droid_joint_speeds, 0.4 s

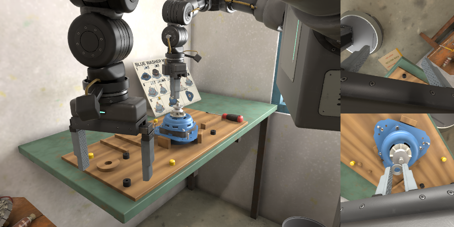R joints 110 40 -116 118 -71 7 128, 466 -281 192, 0 0 -100, -61 79 0, 22. L joints 113 41 -114 130 -72 7 86, 420 271 205, 0 0 -100, 100 1 0, 110. Torso joints 767. Base. Camera 217 611 430, 27 -91 -32, -96 -29 -1

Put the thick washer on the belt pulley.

[-0.03, -0.05, 0.02, 0.01, 0.00, -0.02, 0.06, 0.83, 0.00, 0.01, 0.00, 0.00, 0.00, 0.00, -0.01, 0.00, -0.001, 0.000, 0.000, 0.000]
